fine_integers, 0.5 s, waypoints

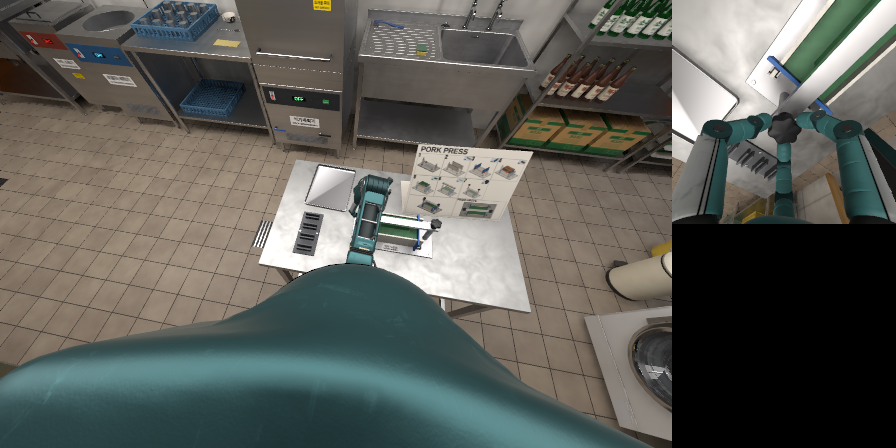R 557 -14 143, 0 1 -100, -98 -18 0, 34, tips 0 -25 152, 23 13 152, -22 13 152. Base. Camera 94 10 865, 47 8 -88, 17 -99 0
55740,-1388,14285,-24108,20060,109,3434,0,-2480,15186,2250,1299,15235,-2219,1281,15211,0,0,0

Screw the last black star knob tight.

55723,-1279,14287,-24195,20021,130,4512,0,-3112,15199,2793,1611,15217,-2743,1553,15219,-8,1,2
